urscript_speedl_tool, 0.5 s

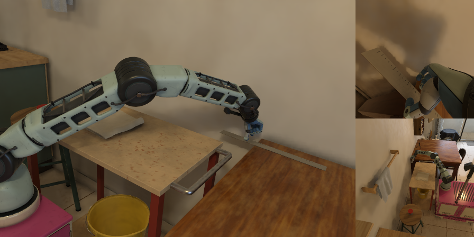R 343 493 1053, 11 99 -8, 55 1 83, 30, tips 13 10 91, 13 68 91, 5 36 62, -8 34 55, -18 33 50. Camera 1304, 4 38 92, 100 -10 0

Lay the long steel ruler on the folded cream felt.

speedl(in_tool([-0.146, -0.001, 0.022, 0.00, 0.00, 0.00]), a=5)
rq_move(161)
set_thumb([0.000, 0.000, 0.000])
set_index([0.000, 0.000, 0.000])
set_middle([0.000, 0.000, 0.000])
set_ring([0.000, 0.000, 0.000])
set_little([0.000, 0.000, 0.000])
